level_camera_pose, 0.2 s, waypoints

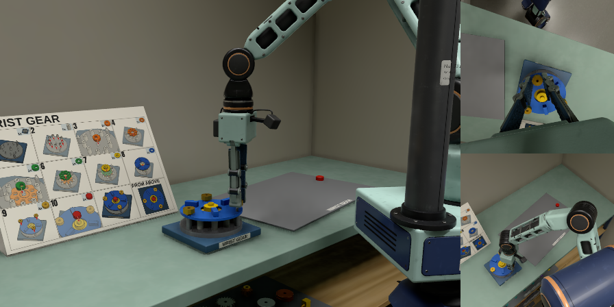R 16 287 984, 0 100 -1, -28 -1 -96, 25. Base. Camera 386, 0 19 98, 100 0 0
R504572496500600499472499404025 B500500500

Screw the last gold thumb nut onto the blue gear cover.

R504572496500600499472499404020
